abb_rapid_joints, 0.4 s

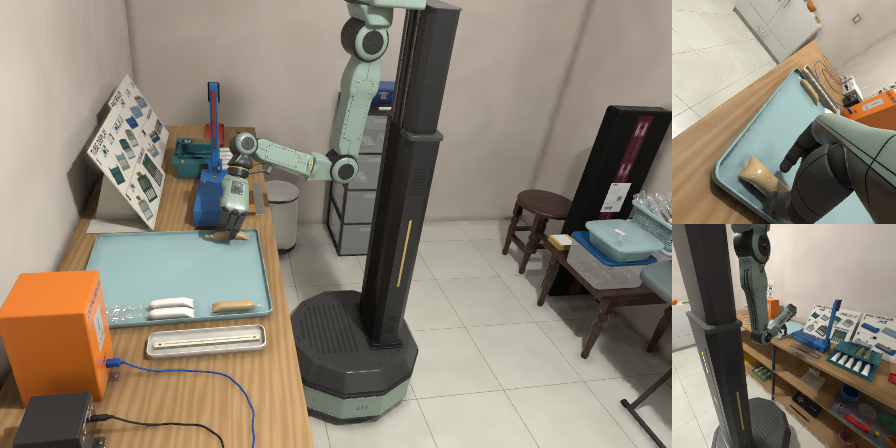R joints -11 -1 113 30 -92 -77, 474 177 38, 24 -7 -97, 1 100 -7, 16, tips 20 31 148, 20 82 150, 8 52 89, -13 48 79. Torso joints 672. Base. Camera 475 1508 836, -21 -84 -50, -98 18 9
MoveAbsJ [-11.3,-0.6,112.9,29.7,-91.9,-77.1], vmax, fine, tool0;
g_MoveTo 16.4;
Set_thumb [19.6,31.3,148.2];
Set_index [20.0,81.7,149.6];
Set_middle [8.2,52.0,89.4];
Set_ring [-13.3,48.3,79.4];
Set_torso [671.8];
Set_base [0.0,0.0,0.0];

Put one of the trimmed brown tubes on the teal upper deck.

MoveAbsJ [-13.1,-0.6,111.3,29.0,-89.6,-76.5], vmax, fine, tool0;
g_MoveTo 16.6;
Set_thumb [19.4,31.2,148.2];
Set_index [19.8,80.7,149.5];
Set_middle [8.1,51.9,88.8];
Set_ring [-13.3,48.8,79.1];
